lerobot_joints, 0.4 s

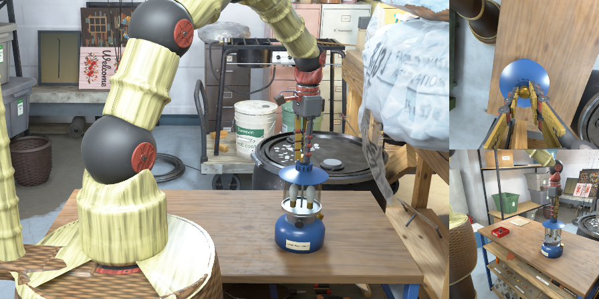R joints 31 30 25 71 -1 53 39, 613 -359 284, -1 -1 -100, 94 34 -1, 24. Torso joints 415. Camera -780 -264 810, 93 9 -35, 10 -100 1
{"j1.pos": 31.5, "j2.pos": 30.4, "j3.pos": 25.5, "j4.pos": 70.9, "j5.pos": -0.6, "j6.pos": 53.0, "j7.pos": 38.8, "grip.pos": 18, "t1.pos": 414.7}

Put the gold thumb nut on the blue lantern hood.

{"j1.pos": 31.4, "j2.pos": 30.6, "j3.pos": 25.5, "j4.pos": 70.8, "j5.pos": -0.1, "j6.pos": 52.8, "j7.pos": 89.5, "grip.pos": 12, "t1.pos": 414.6}
